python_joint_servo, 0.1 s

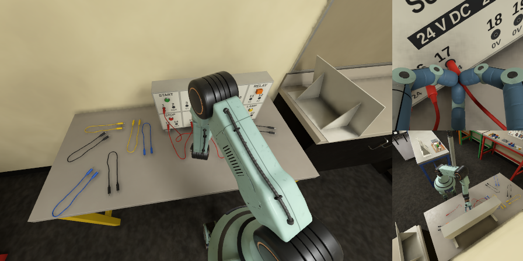R joints -20 59 119 -143 70 -38, 570 63 65, 88 -27 -38, -47 -49 -73, 5, tips 0 -9 132, 9 6 132, -9 6 132. Torso joints 320. Base. Head -9 54. Camera 39 199 762, 58 -9 -81, -15 -99 0
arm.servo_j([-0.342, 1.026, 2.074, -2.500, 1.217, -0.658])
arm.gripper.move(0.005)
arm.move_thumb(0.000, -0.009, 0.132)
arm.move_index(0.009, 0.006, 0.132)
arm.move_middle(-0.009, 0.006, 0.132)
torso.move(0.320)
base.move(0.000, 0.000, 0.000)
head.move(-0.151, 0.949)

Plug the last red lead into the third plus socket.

arm.servo_j([-0.341, 1.028, 2.072, -2.502, 1.217, -0.659])
arm.gripper.move(0.015)
arm.move_thumb(0.000, -0.020, 0.134)
arm.move_index(0.016, 0.009, 0.132)
arm.move_middle(-0.016, 0.009, 0.132)
head.move(-0.148, 0.948)
